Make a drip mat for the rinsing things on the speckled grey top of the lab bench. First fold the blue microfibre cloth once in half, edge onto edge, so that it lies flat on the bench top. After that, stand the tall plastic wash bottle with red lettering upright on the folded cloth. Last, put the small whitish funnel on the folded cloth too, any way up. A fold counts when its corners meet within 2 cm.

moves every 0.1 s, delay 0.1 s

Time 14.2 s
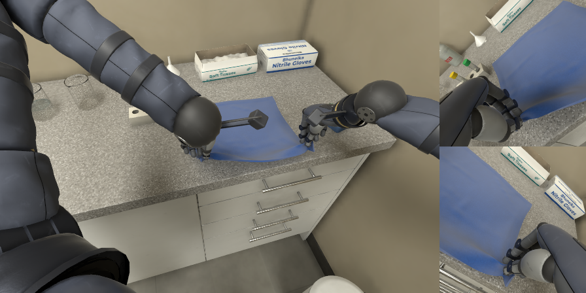C548 R557609352500600500473500596000t514541626i522554626m504553627r487547622l472549610e611558263 L492606338500600500516500401000t516457624i522442626m504446625r487450622l472449609e430515330

hold
hold
R507499494500501500500 L505500500
R514497488500502500500 L511500501
R520496485500503500500 L516499501500499500500
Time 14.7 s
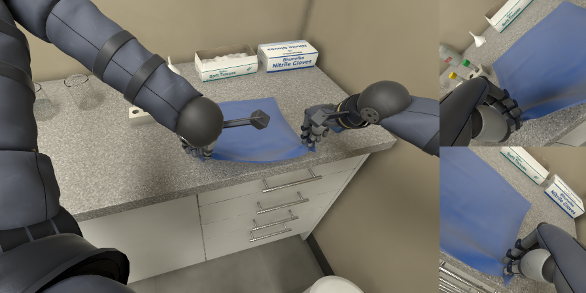C548 R559609350500600500474500597000t514541626i522554626m504553627r487547622l472549610e612558262 L494606338500600500516500401000t516457624i522442626m504446625r487450622l472449609e431514330

R521496484500503500500 L517500500
R518497486500502500500 L515500500500499500500e516502505
R514497489500502500500 L511500501500499500500e510505505
R508498494 L505500501e505504503
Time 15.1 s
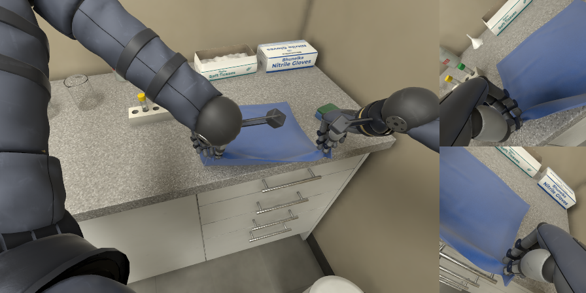C548 R567608345500600500478500597000t514541626i522554626m504553627r487547622l472549610e618557255 L500606339500600500518500402000t516457624i522442626m504446625r487450622l472449609e438514332

Le502502501
hold
hold
hold
R498492510501501500500 L497494504500502500500
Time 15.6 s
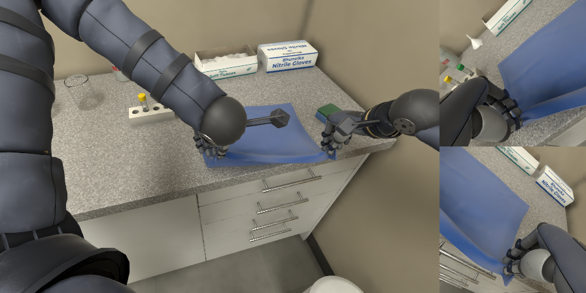C548 R569608343500600500479500598000t514541626i522554626m504553627r487547622l472549610e620557253 L501606339500600500518500402000t516457624i522442626m504446625r487450622l472449609e440515333

R496484522503502501500 L494487509500505500500
R493478535506503501500 L490482516500508500500
R492478543507503501500 L489482525500508500500
R491483548508502501500 L489486538500507500500
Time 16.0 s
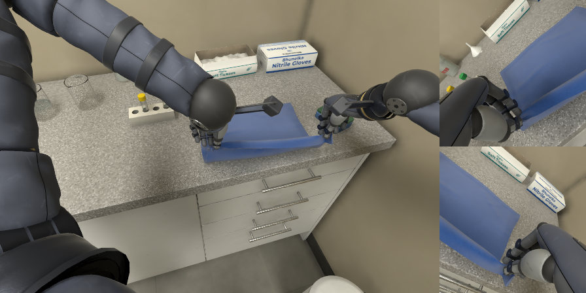C548 R567601355499600506482494598000t514541626i522554626m504553627r487547622l472549610e616555259 L498600344500600500510500400000t517457624i522442626m504446625r487450622l472449609e432514331

R491491550509501501500 L490492548500506500500
R491501551510500502500 L490502552500505500500
R491510551511500502500 L490510552500505500500
R492521547513501502500 L490520549501505500500e493519506
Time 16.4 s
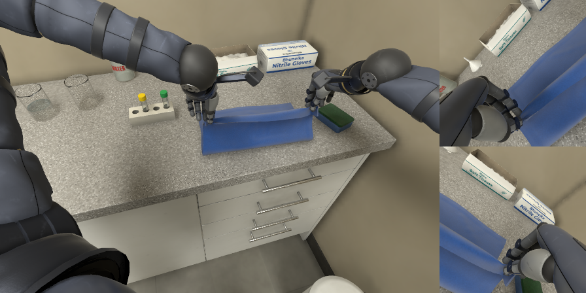C548 R563598376496598518483482597000t514541626i522554626m504553627r487547622l472549610e604556270 L494599364500600499501499400000t517457624i522442626m504446625r487450622l472449609e421517328

R493527543514501502500 L491527545501505500500e498520509
R495531534514501502500 L493530535501505500500
R496530525514500502500 L496529526501504500500e508510508
R498528517512500501500 L497526518500503500500e512504507
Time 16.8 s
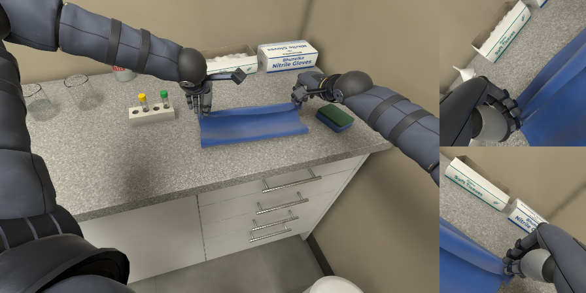C548 R559609393494593536485464592000t514541626i522554626m504554627r487547622l472549610e591566277 L490610381500600500493500400000t517457624i522442626m504446625r487450622l472449609e420525331

R499522512510500501500 L498521513500503500500e511503506
R500513506506501501500 L499513506e504503503
Le501502501
R500500500501500500500
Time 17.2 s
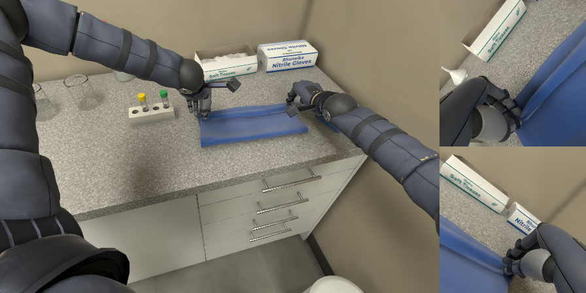C548 R558616398492589546486453587000t514541626i522554626m504554627r487547622l472549610e586573279 L489617386500600499490499400000t517457624i522442626m504446625r487450622l472449609e423526333

hold
L500500500
hold
hold
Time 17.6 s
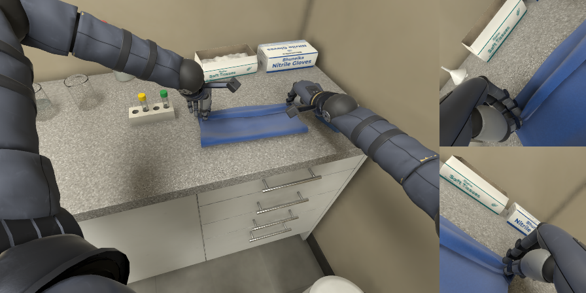C548 R558616398492588546485453587000t514541626i522554626m504554627r487547622l472549610e586574279 L489617386500600500490500400000t517457624i522442626m504446625r487450622l472449609e423527333

Rt502519494i498490496m500493496r500502500l500502500 Lt500488495i499509497m501502499r500498500l500498500
Rt501505498i499502499m500502498r500507500l498510501 Lt499501499i499501499m500494500r500493500l500495500
Rt501488499i499512500m500512498r499518501l498519501 Lt498515500i499491499m500486500r500480502l499486501
Rt500478500i499515499m500511499r500518500l500519500 Lt498519501i500488500m500486500r500484500l500484500
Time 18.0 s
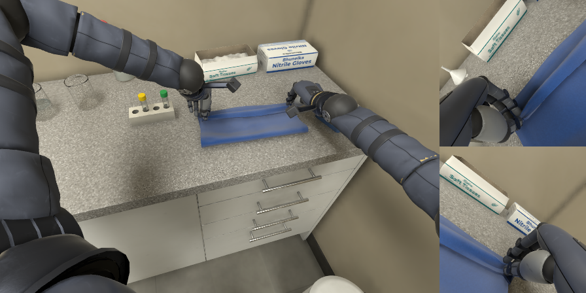C548 R559616398492588546485453587000t514541626i522557626m504556627r487551622l471555610e586574279 L489617386500600500490500400001t516458623i521441626m504443625r487446622l472445610e424527333

Rt501480498i499514499m500513499r501512500 Lt499518501i500488500m500489500r500491499l500489500
Rt500488498i500507499r501508499l501506499 Lt500509500i500494500r500495498l501493499
Rt500493499i500502500m500504500l501504499 Lt500503500i500499500l500495499
Rt500495499i500499500m500501500 Lr500497500
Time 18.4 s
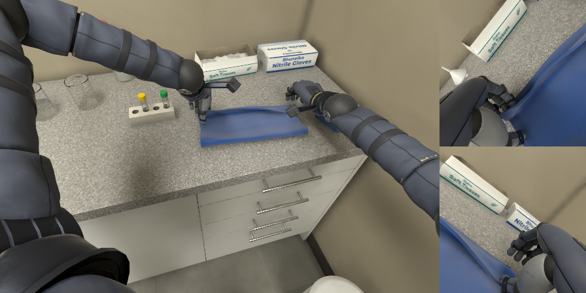C548 R559616398492588546486453587032t515524623i521571625m504570625r488568622l471571610e586574279 L489617386500600500490500400032t515477624i521429625m504430625r487431621l472430609e424527333

R500496501t500496500 L501495501
R500486502r500501500 L500486502
R499476502 L500476502
R499470501t500501501 L499470501
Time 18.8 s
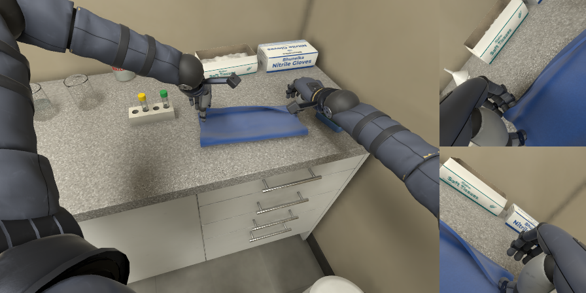C548 R559613399492588546485453587035t515520623i521570625m504570625r488571621l472573609e586572279 L489613386500600500490500400033t515477624i521430625m504429625r487429621l472428609e423525332

R500466499t500503501 L500466499
R501463498 L501464498
R501467498 L501467498
R500474498 L500475498
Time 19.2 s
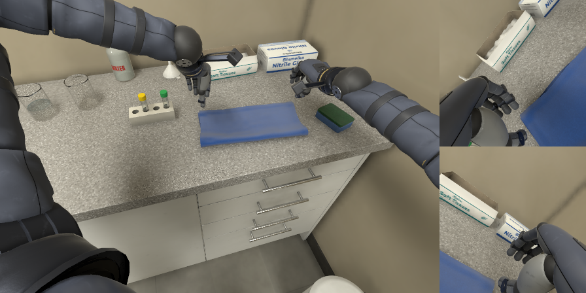C548 R559598399492588546485453587033t515522624i521570625m504570625r488571621l472573609e589565279 L489599386500600500490500400032t515477624i521430625m504429625r487429621l472428609e420520329

R500484499 L500485499500500500500
R500493500 L500493500
hold
hold
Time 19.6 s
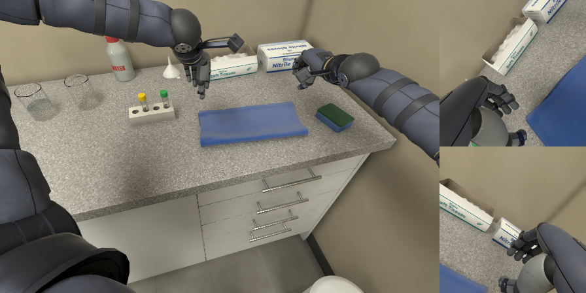C548 R559592398492588546485453587033t515523624i521570625m504570625r488571621l472573609e590561279 L489593386500600500490500400032t515477624i521430625m504429625r487429621l472428609e419517327

hold
R509495494500501500500 L492498501501497497500t500508500i500491500m500492500r500491500l501491500
R520489488500502500500 L483496504502493494500t500516500i500483500m500484500r500484500l501483500
R531483482500502500500 L474494506503489492500t500523500i500476500m500477500r500482501l500482499
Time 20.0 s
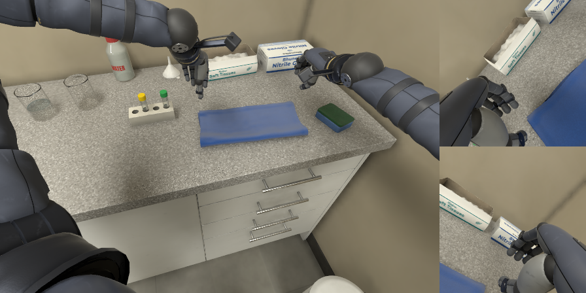C548 R561591397493588546486453587033t515523624i521570625m504570625r488571621l472573609e591561278 L487593387503600501493501400041t515481624i521425626m504425625r487424622l472422609e417518326

R536480479500503500500 L468493506504486491500t500522500i500477500m500476500r500481500l500483496
R540479477500504500500 L466493507505485490500r500486499l500490496
R540479476500503500500 L466493508505485489500t500509499i500494499r500488499l500492496
R540482476500503500500 L465493508504486489500
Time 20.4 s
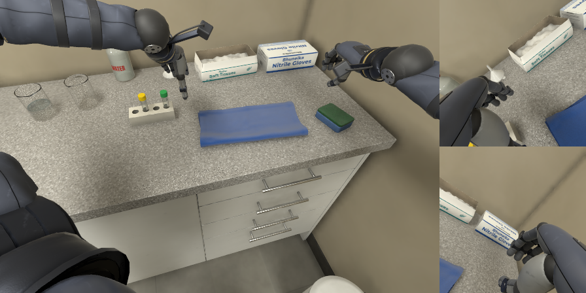C548 R577583388495588547491453588033t515523624i521570625m504570625r488571621l472573609e605557270 L474590390516598509514507401092t515506625i521398626m504399625r487402622l473403606e404524321

R538484478500503500500 L465493508504486490500
R531488482499502500500 L465493508504485490500
R522492488499501500500 L466493508504485490500
R511496494 L467494508504485489500
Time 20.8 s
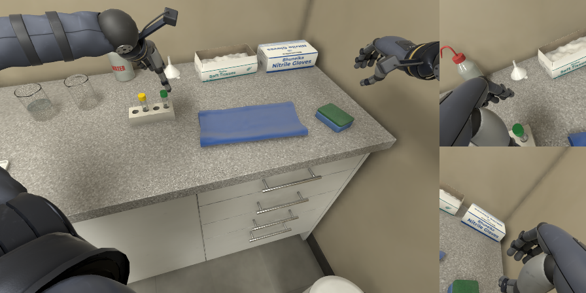C548 R592577380497588547494453588033t515523624i521570625m504570625r488571621l472573609e615554260 L460586394528594520536508407093t515508624i521402627m504398625r487397621l473402605e392537313

L468495509504485489500
L469495509505485490500
L470495509505485490500
L472496509504485490500
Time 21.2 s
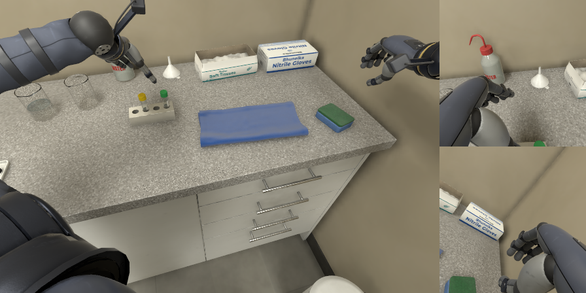C548 R593576379497588547494453588033t515523624i521570625m504570625r488571621l472573609e617553257 L447584398537587533557507418093t515509624i521402627m504398625r487397621l473402605e385553307

L473497509504485490500e496521491
L474497510505486490500
L474498512506485491500
L473497515508485492500
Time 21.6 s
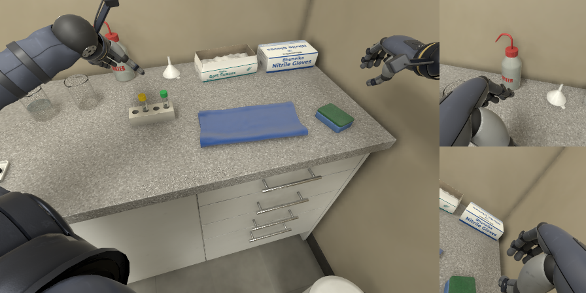C548 R593576379497588547494453588033t515523624i521570625m504570625r488571621l472573609e616553258 L435582403541578547574502432093t515509624i521402627m504398625r487397621l473402605e383564303

L472499517509485494500
L473500518510485496500
L475501519511485496500
L479503521511485496500e501482507
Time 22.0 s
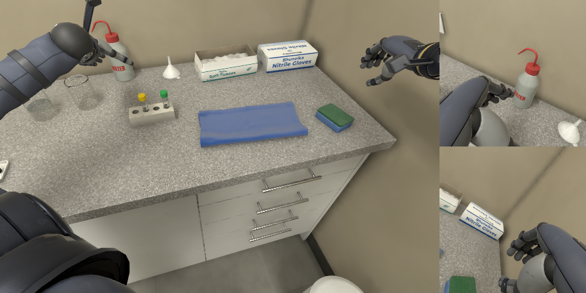C548 R593576379497588547494453588033t515523624i521570625m504570625r488571621l472573609e616553258 L423581411535567565587503451093t515509624i521402627m504398625r487397621l473402605e384567302

L481505522510485496500
L482504522510485496500
L482503521510485496500
L485503518509487497500
